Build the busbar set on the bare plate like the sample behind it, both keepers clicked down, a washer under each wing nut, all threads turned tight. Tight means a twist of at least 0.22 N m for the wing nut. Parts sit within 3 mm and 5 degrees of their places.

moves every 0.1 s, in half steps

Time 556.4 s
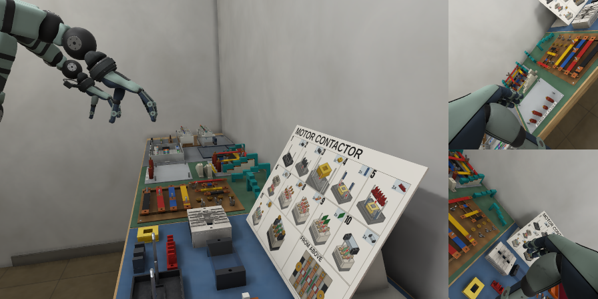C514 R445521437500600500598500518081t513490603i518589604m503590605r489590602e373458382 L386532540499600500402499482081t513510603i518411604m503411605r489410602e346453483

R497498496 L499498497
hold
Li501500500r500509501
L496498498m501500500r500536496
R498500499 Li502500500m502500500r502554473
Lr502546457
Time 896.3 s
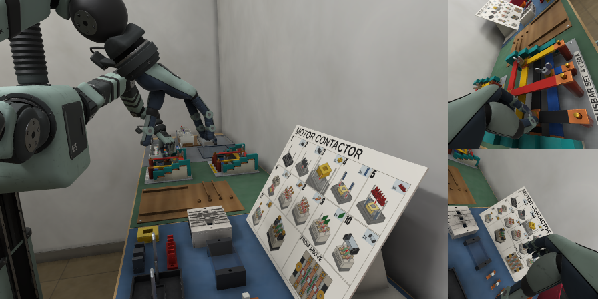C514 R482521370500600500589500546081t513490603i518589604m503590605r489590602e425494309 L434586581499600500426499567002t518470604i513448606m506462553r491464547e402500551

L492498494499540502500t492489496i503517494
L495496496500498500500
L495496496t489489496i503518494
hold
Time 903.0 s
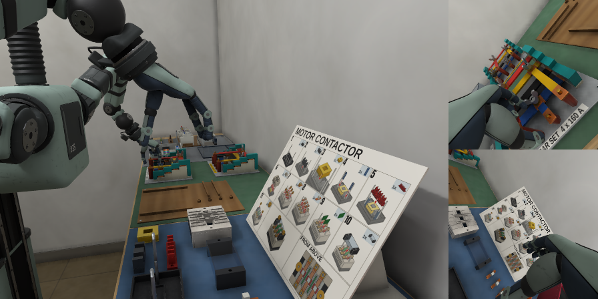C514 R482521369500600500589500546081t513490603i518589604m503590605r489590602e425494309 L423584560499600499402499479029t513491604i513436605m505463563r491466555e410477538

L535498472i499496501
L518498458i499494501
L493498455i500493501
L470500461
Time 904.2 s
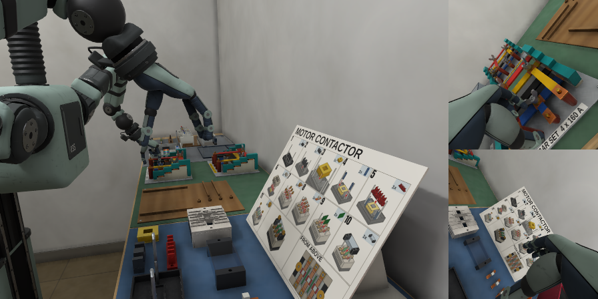C514 R482521369500600500589500546081t513490603i518589604m503590605r489590602e425494309 L423585560499600500402499479029t513491604i514436605m505463563r491466555e409477539

L535498472i498496500
L516498457i499494500
L491498454i500493500
L470498461i501494500
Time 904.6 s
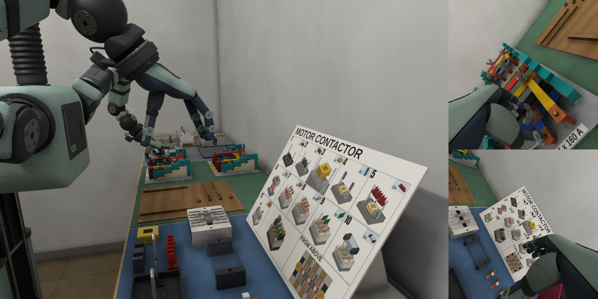C514 R482521369500600500589500546081t513490603i518589604m503590605r489590602e425494309 L427585554499600500402499479032t513491604i511431605m505463563r491466555e412476536

L456500481
L450500503
L459500525i501505500
L477500540i500508500
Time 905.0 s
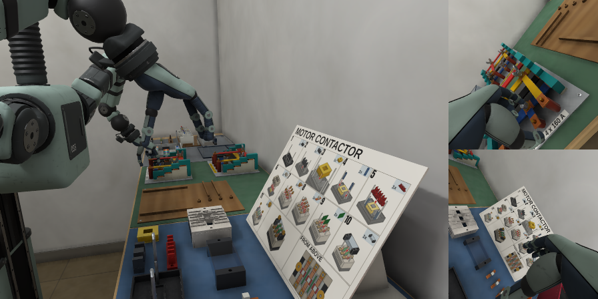C514 R482521369500600500589500546081t513490603i518589604m503590605r489590602e425494309 L420584553500600499402500480035t513491604i514423605m505463563r491466555e408477539

L501500545i499509500
L521502539i498510500
L538504518i499508500
L543500494i500501500
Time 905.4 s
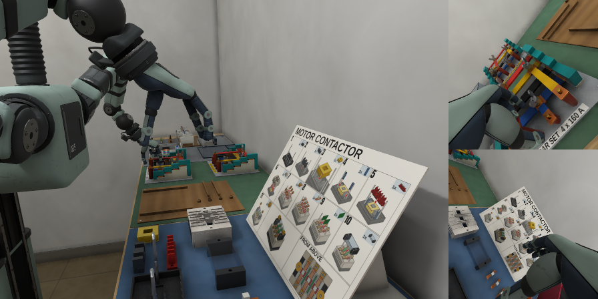C514 R482521369500600500589500546081t513490603i518589604m503590605r489590602e425494309 L424585560499600499402499479031t513491604i512433605m505463563r491466555e409477539

L532498471i500498500
L513498458
L489498457
L467500467
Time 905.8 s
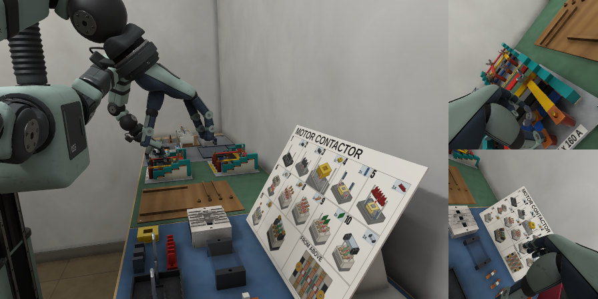C514 R482522369500600500589500546081t513490603i518589604m503590605r489590602e425494309 L427585553499600500402499479032t513491604i512429605m505463563r491466555e412476536

L454500485i501501501
L451500505i501503501
L461500526i501507501
L476500542i500510500
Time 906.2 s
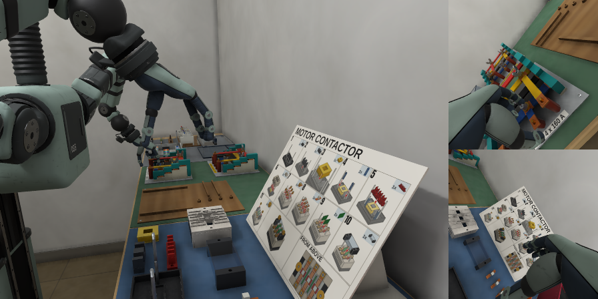C514 R482522369500600500589500546081t513490603i518589604m503590605r489590602e425494309 L420585553500600499402500480035t513491604i514423605m505463563r491466555e407477539

L502502543i499511500
L521500534i499511500
L517492526i497509500
L505484513i498506500
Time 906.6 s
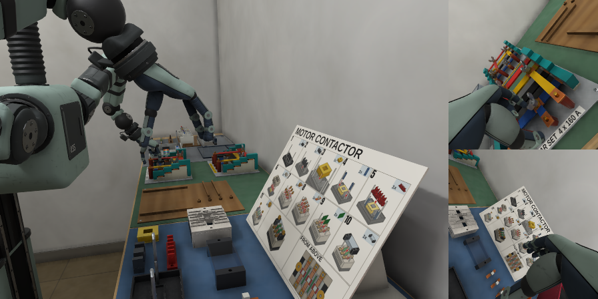C514 R482522369500600500589500546081t513490603i518589604m503590605r489590602e425494309 L422584559499600500402499480030t513491604i514434606m505463563r491466555e408477538

L500482504i498499500
Li499495500
hold
hold
